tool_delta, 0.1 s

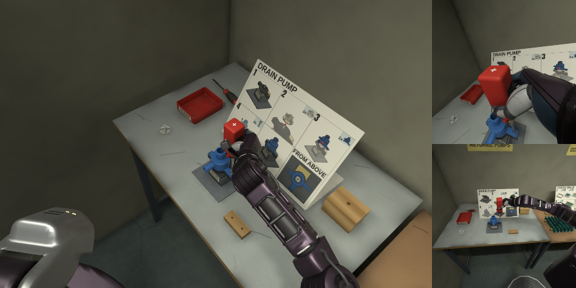R 46 647 554, -53 58 62, 73 -6 68, 36, tips 14 16 104, 18 65 106, 3 64 106, -11 65 103, -24 84 88. Base. Camera 891, 0 77 64, 100 0 0

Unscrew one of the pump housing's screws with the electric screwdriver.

R515501492501499501485t496521494i499490499m500486496r500499499l500500500 B500500500
